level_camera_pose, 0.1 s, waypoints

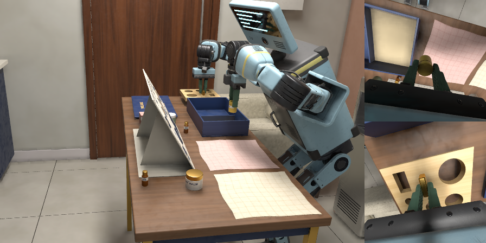R 130 521 1858, 0 100 0, -98 0 -20, 13. L 221 428 1371, 0 100 0, 18 0 -98, 31. Base. Camera 589, 1 35 94, 100 -4 0
R533630715500600500402500480013 L555607593500600500518500402031 B500500500

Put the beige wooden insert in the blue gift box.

R532626714500600500402500481000 L555607593500600501519501402025
